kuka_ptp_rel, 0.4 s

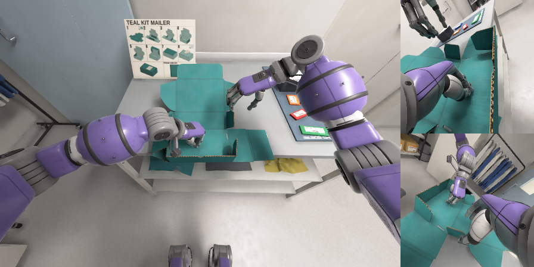R joints 69 33 -26 85 86 -91 -65, 526 -144 963, 10 13 -99, -6 99 13, 52, tips 15 13 125, 21 80 125, 4 80 125, -13 81 122. L joints 69 38 -71 111 43 -56 14, 446 21 837, 5 2 -100, -58 82 -1, 0, tips 15 -47 122, 23 -47 124, 6 -47 124, -10 -43 56. Torso joints 452. Base. Head 0 54. Camera 149 0 1327, 58 0 -81, 0 -100 0

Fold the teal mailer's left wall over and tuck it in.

R: PTP_REL {A1 0.49, A2 -1.16, A3 -0.25, A4 -2.49, A5 0.30, A6 0.29, A7 -3.34}
R: GRIP(52.3)
L: GRIP(0.1)
